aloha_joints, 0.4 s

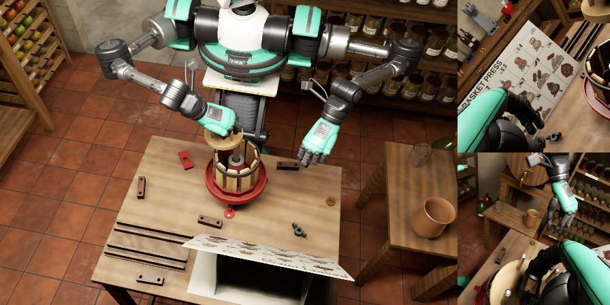R joints 100 27 -77 84 126 -82 -24, 415 24 338, -31 -1 -95, -2 100 -1, 25, tips 15 26 124, 24 65 126, 7 66 126, -10 43 56, -22 42 51. L joints 101 87 -83 126 89 -66 16, 424 270 275, 1 0 -100, -91 42 -1, 9, tips 15 -35 124, 24 -58 126, 7 -58 125, -10 -40 66, -21 -39 60. Torso joints 307. Base. Camera 1075 179 1146, -58 -12 -81, -21 98 0
[1.768, 1.524, -1.443, 2.207, 1.556, -1.148, 0.285, 0.09, 0.015, -0.035, 0.124, 0.024, -0.058, 0.126, 0.007, -0.058, 0.125, -0.010, -0.040, 0.066, -0.021, -0.039, 0.060, 1.744, 0.477, -1.341, 1.470, 2.206, -1.433, -0.424, 0.26, 0.015, 0.026, 0.124, 0.024, 0.065, 0.126, 0.007, 0.066, 0.126, -0.010, 0.043, 0.056, -0.022, 0.042, 0.051, 0.307, 0.000, 0.000, 0.000]

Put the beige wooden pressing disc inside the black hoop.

[1.768, 1.527, -1.443, 2.210, 1.557, -1.148, 0.284, 0.09, 0.016, -0.034, 0.124, 0.024, -0.058, 0.126, 0.007, -0.058, 0.125, -0.010, -0.040, 0.065, -0.021, -0.039, 0.060, 1.743, 0.416, -1.363, 1.488, 2.178, -1.359, -0.363, 0.10, 0.018, 0.047, 0.117, 0.022, 0.053, 0.122, 0.006, 0.057, 0.122, -0.011, 0.042, 0.056, -0.021, 0.042, 0.051, 0.307, 0.000, 0.000, 0.000]
